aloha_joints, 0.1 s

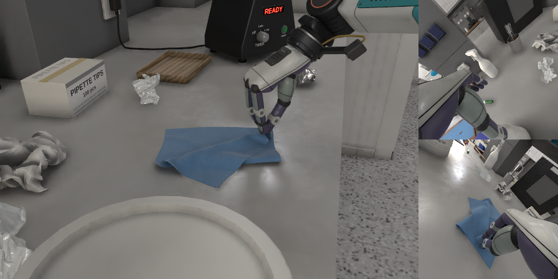R joints 50 83 -55 47 132 -71 -80, 415 -676 31, 4 3 -100, 84 53 5, 0, tips 16 45 122, 22 53 121, 4 49 124, -13 48 119, -28 50 106. L joints 96 8 -74 88 56 -98 73, 566 -95 226, 0 0 -100, -100 0 0, 93, tips 15 10 122, 21 -103 119, 4 -105 123, -13 -106 119, -28 -102 98. Torso joints 404. Camera 320 -94 326, 28 -83 -48, -95 -31 -2
[1.682, 0.139, -1.289, 1.533, 0.971, -1.705, 1.268, 1.00, 0.015, 0.010, 0.122, 0.021, -0.103, 0.119, 0.004, -0.105, 0.123, -0.013, -0.106, 0.119, -0.028, -0.102, 0.098, 0.877, 1.448, -0.964, 0.815, 2.304, -1.232, -1.404, 0.00, 0.016, 0.045, 0.122, 0.022, 0.053, 0.121, 0.004, 0.049, 0.124, -0.013, 0.048, 0.119, -0.028, 0.050, 0.106, 0.404]

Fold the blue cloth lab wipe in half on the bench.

[1.682, 0.139, -1.290, 1.532, 0.972, -1.705, 1.267, 1.00, 0.015, 0.010, 0.122, 0.021, -0.103, 0.119, 0.004, -0.105, 0.123, -0.013, -0.106, 0.119, -0.028, -0.102, 0.098, 0.880, 1.443, -0.963, 0.808, 2.291, -1.232, -1.407, 0.00, 0.018, 0.065, 0.112, 0.020, 0.043, 0.117, 0.005, 0.041, 0.120, -0.012, 0.048, 0.119, -0.028, 0.050, 0.106, 0.404]
